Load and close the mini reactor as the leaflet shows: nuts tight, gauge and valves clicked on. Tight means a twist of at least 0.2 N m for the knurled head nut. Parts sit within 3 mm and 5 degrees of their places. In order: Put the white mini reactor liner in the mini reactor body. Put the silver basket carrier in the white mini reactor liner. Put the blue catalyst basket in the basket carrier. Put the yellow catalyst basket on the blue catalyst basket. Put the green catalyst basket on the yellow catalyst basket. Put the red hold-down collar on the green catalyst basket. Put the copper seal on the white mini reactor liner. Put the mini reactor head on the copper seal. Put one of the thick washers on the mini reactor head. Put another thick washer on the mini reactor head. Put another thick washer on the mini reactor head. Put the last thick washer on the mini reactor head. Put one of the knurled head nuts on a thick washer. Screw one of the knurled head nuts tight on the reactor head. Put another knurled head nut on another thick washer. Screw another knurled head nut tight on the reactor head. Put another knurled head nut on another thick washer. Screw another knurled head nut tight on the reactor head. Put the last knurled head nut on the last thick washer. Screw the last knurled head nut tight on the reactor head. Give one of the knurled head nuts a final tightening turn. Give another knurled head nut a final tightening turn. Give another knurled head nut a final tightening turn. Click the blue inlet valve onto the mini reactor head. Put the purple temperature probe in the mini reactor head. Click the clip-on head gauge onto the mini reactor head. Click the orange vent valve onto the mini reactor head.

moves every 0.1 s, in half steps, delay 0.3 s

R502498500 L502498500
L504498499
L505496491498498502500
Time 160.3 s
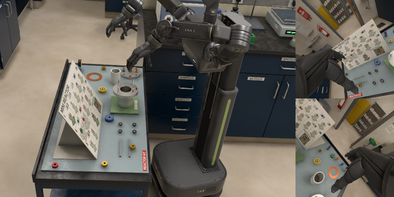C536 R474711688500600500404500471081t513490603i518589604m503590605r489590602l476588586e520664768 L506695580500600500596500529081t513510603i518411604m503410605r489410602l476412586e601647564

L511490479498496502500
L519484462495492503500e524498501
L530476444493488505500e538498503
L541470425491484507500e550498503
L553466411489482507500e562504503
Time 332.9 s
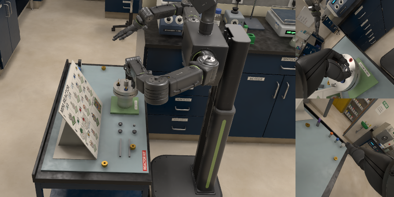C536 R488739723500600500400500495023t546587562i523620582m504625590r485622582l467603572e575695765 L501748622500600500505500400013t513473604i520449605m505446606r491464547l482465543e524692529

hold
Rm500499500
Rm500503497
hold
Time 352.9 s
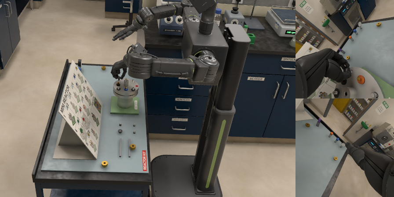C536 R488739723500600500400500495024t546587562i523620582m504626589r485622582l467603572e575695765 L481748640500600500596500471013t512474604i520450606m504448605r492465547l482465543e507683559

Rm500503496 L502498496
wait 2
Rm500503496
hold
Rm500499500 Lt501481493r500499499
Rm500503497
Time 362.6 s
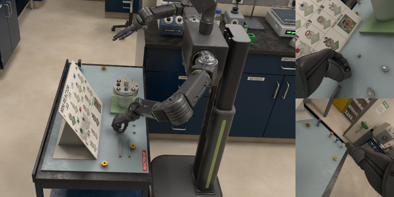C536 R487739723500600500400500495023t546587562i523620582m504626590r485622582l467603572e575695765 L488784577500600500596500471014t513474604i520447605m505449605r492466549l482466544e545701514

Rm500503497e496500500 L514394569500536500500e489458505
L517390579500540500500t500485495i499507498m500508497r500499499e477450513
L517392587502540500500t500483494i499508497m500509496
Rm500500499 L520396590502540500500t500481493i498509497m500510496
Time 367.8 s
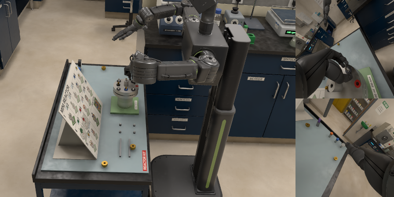C536 R488739723500600500400500495025t546587562i523620582m504628587r485622582l467603572e575695765 L500752640500600500539500408027t513481604i520441605m505441605r492466554l482467549e512682548

Rm500503496
hold
L502486498
L502462496500498500500
L500440484500494500500
L497428468500486500500
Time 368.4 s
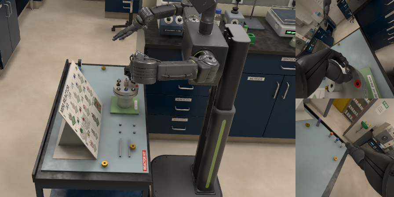C536 R488739723500600500400500495024t546587562i523620582m504626589r485622582l467603572e575695765 L500752640500600500539500408027t513481604i520441605m505441605r492466555l482467550e512682548

L492432441500478500500t499504500i500496500m500496500e545458447
L486448411500472500500e560470425
L481468383500466500500e576488405
Rm500499500 L477490366500464500500t500501500e587508396
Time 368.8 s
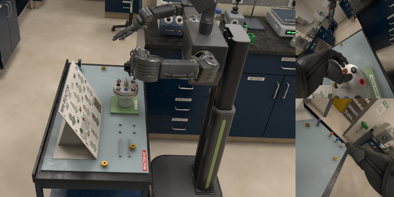C536 R487740723500600500400500495024t546587562i523620582m504626589r485622582l467603572e575695765 L499743637500600500543500410027t513481604i520441605m505441605r492466555l482467550e514678545

Rm500503496 L474508356500462500500e594526399
L474520352500460500500e600534405
L476530352500460500500e602542417
Rm500503496 L476534352498460500500e603542426
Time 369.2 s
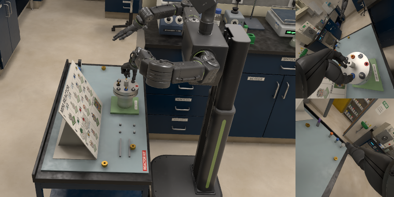C536 R488739723500600500400500495023t546587562i523620582m504625591r485622582l467603572e575695765 L495738620500600500559500419035t512484604i520437605m505437605r492466555l482467550e525675532

L476540354498460500500e598544439
Rm500499500 L474544354498460500500
Rm500503497 L474548356498460498500
L474550356498460498500
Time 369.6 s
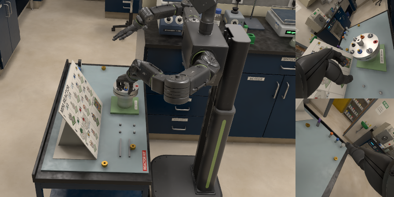C536 R488739723500600500400500495024t546587562i523620582m504626589r485622582l467603572e575695765 L491742596500600501575501434035t512484604i520437605m505437605r492466555l482467550e541681517

L476554358498460500500
Rm500500499 L476554358498460500500
Rm500500499 L476558358498460500500
Rm500500499 L476560358498460500500
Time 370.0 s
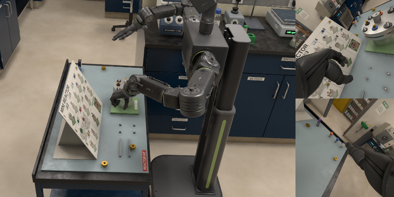C536 R488739723500600500400500495024t546587562i523620582m504628587r485622582l467603572e575695765 L486749574500600501588500452035t512484604i520437605m505437605r492466555l482467550e556688510

Rm500503496 L475562360498462500500
Rm500503496 L477564362498462500500
L477564364498460500500
L478566368498460500500
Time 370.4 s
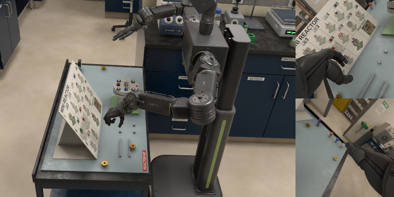C536 R488739723500600500400500495023t546587562i523620582m504626590r485622582l467603572e575695765 L482759551500600501596500472035t512484604i520437605m505437605r492466555l482467550e565693507

L479564384498464500500
L484558407498472502500
L489544437498480502500
L494526464
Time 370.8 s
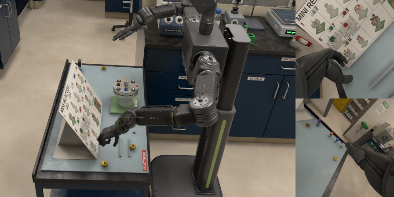C536 R488739723500600500400500495024t546587562i523620582m504626589r485622582l467603572e575695765 L478769530500600501600500494035t512484604i520437605m505437605r492466555l482467550e567695507

hold
hold
Rm500499500
Rm500503496
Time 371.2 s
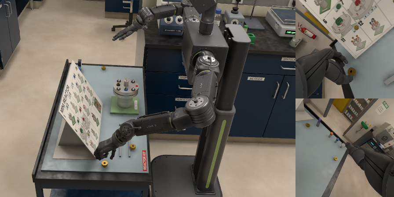C536 R487739723500600500400500495024t546587562i523620582m504626589r485622582l467603572e575695765 L476776520500600501600500504035t512484604i520437605m505437605r492466555l482467550e564697507

hold
hold
Rm500503496
L502498502
Rm500499500
Rm500503497
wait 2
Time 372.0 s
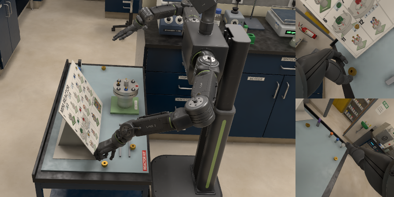C536 R488739723500600500400500495024t546587562i523620582m504626589r485622582l467603572e575695765 L476776519500600500600500505035t512484604i520437605m505437605r492466555l482467550e564697507

Rm500500499 L498510500500498500500
Rm500500499 L496522498
Rm500500499 L496534498
Rm500503496 L498538500
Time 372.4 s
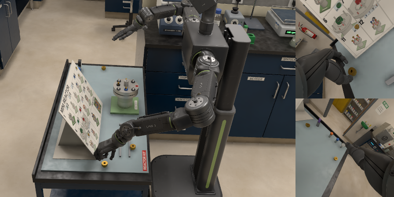C536 R488739723500600500400500495025t546587562i523620582m504628587r485622582l467603572e575695765 L476776519500600500600500505035t512484604i520437605m505437605r492466555l482467550e564697507

Rm500503496 L500534500
L502528500
L502518500
hold
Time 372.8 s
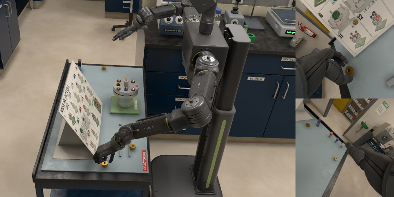C536 R487739723500600500400500495023t546587562i523620582m504626589r485622582l467603572e575695765 L475782519500600500600500505035t512484604i520437605m505437605r492466555l482467550e561698508

hold
Lt500497500i499502500m500503500
Lt500495500i500504500m500505500
Lt500495500i500504500m500505500
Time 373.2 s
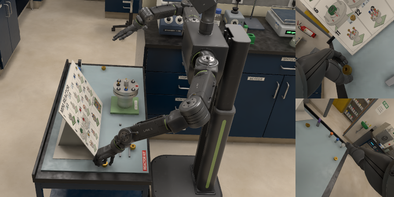C536 R488739723500600500400500495024t546587562i523620582m504626589r485622582l467603572e575695765 L475785519500600500600500505035t512484604i520437605m505437605r492466555l482467550e560699508

Lt500496500i500504500m500505500
Lt500496500i500504500m500505500
Rm500499500 Lt500496500i500504500m500505500
Rm500503496 Lt500501500i500504500m501500500
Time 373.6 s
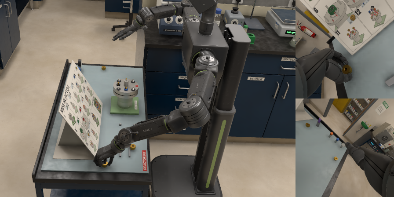C536 R488739723500600500400500495024t546587562i523620582m504626589r485622582l467603572e575695765 L475785519500600500600500505026t513480604i520441605m505442605r492466555l482467550e559699508

Li500505500
Lt500495499i499501500m500503499
Rm500503496 Lt501487497i499502499m499507498r500500498l500500499
Rm500499500 Lt501487497i499502499l501500498
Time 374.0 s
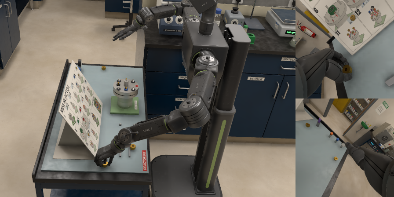C536 R488739723500600500400500495023t546587562i523620582m504625590r485622582l467603572e575695765 L475785519500600500600500505023t513480605i520445605m505444606r492466555l482467550e560699508

Rm500502497 Lt501487497i500504499m500507498r500500497
Rm500503496 Li499505498m500507497l501499498
Lm500508497r500500498l501500498
Lt500488497r500500498l500500498
